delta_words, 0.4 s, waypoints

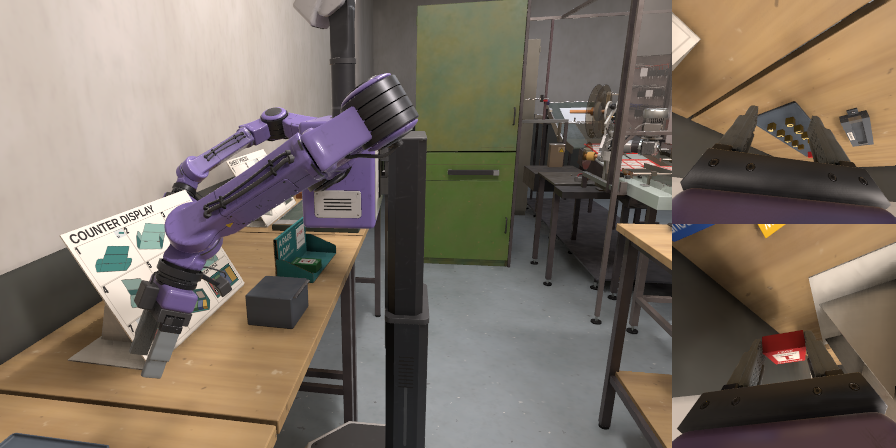R -500 366 1244, -29 77 -56, 89 1 -45, 55. L -304 381 622, -38 89 -27, 58 0 -82, 70. Base. Camera 1374, -1 27 96, 100 3 0

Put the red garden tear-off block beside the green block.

R right 78 up 47 away 77 cw 29 close 7 L right 0 B500500500
